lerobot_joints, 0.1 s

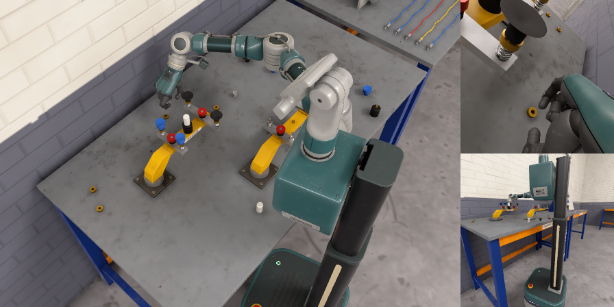R joints 78 44 -82 60 118 -71 -72, 630 -221 914, 0 0 -100, 17 98 0, 17, tips 17 24 106, 17 70 108, 6 44 75, -10 40 66, -22 39 60. Torso joints 693. Base. Camera -67 661 2155, 27 -51 -82, -89 -45 -2
{"j1.pos": 77.7, "j2.pos": 44.5, "j3.pos": -82.0, "j4.pos": 60.3, "j5.pos": 117.8, "j6.pos": -71.0, "j7.pos": -72.0, "grip.pos": 18, "thumb_x.pos": 16.7, "thumb_y.pos": 24.1, "thumb_z.pos": 105.9, "index_x.pos": 17.0, "index_y.pos": 69.5, "index_z.pos": 107.7, "middle_x.pos": 6.2, "middle_y.pos": 43.6, "middle_z.pos": 74.5, "ring_x.pos": -9.9, "ring_y.pos": 40.1, "ring_z.pos": 66.4, "little_x.pos": -21.6, "little_y.pos": 38.9, "little_z.pos": 59.8, "t1.pos": 693.1, "forward.pos": 0.0, "left.pos": 0.0, "turn_left.pos": 0.0}

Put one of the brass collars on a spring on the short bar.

{"j1.pos": 76.5, "j2.pos": 40.9, "j3.pos": -81.7, "j4.pos": 57.7, "j5.pos": 116.7, "j6.pos": -69.2, "j7.pos": -71.9, "grip.pos": 18, "thumb_x.pos": 16.7, "thumb_y.pos": 23.9, "thumb_z.pos": 105.9, "index_x.pos": 17.1, "index_y.pos": 69.6, "index_z.pos": 107.5, "middle_x.pos": 6.2, "middle_y.pos": 43.6, "middle_z.pos": 74.6, "ring_x.pos": -9.8, "ring_y.pos": 39.9, "ring_z.pos": 65.8, "little_x.pos": -21.4, "little_y.pos": 38.8, "little_z.pos": 59.3, "t1.pos": 693.2, "forward.pos": -0.1, "left.pos": 0.0, "turn_left.pos": 0.0}
